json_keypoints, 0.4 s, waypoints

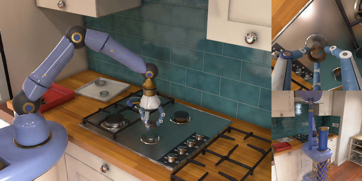R 459 -320 76, 1 0 -100, 92 39 0, 47, tips 0 -31 146, 27 16 146, -27 16 147. Base. Camera -596 -1206 882, 67 61 -42, 66 -75 -3
{"arm": {"points": [458.7, -319.7, 196.3, 428.7, -332.8, 76.2, 490.1, -307.2, 76.5], "thumb": [0.0, -30.9, 146.2], "index": [27.4, 15.8, 146.5], "middle": [-27.1, 15.8, 146.8]}, "base": [0.0, 0.0, 0.000]}

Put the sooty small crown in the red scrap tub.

{"arm": {"points": [442.5, -164.2, 196.6, 419.2, -175.0, 76.5, 466.7, -153.5, 76.7], "thumb": [0.0, -22.9, 143.6], "index": [16.3, 9.4, 142.7], "middle": [-16.1, 9.2, 143.0]}, "base": [0.0, 0.1, 0.000]}
